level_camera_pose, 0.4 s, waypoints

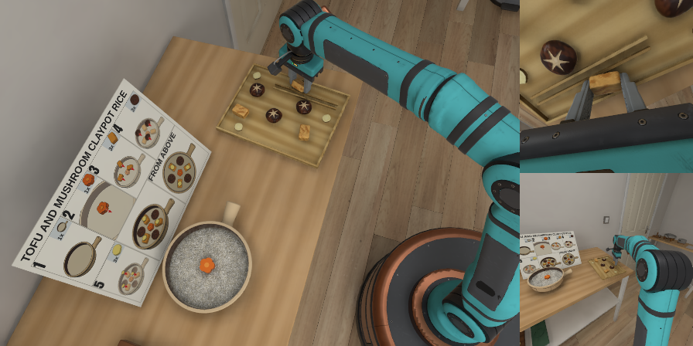R 43 872 651, 0 100 0, -76 0 65, 39. Camera 898, -7 91 40, 100 8 0
R511718413500600500424500565039

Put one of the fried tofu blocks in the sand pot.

R510702412500600501424499565037
